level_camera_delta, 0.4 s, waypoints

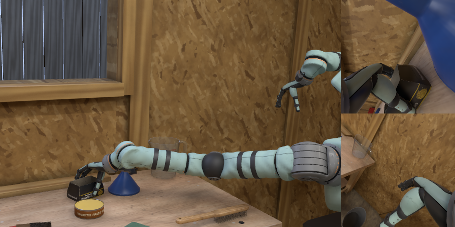R 449 261 1565, 0 100 0, -52 0 85, 81, tips 13 -10 103, 18 89 104, 3 89 105. L -268 535 1382, -46 88 -15, 74 29 -61, 69, tips 12 7 104, 17 -74 106, 4 -75 106. Camera 568, 1 19 98, 100 -4 0

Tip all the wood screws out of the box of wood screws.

R500500500500500500500 L498485500500501500482t502460500i500523496m500511498
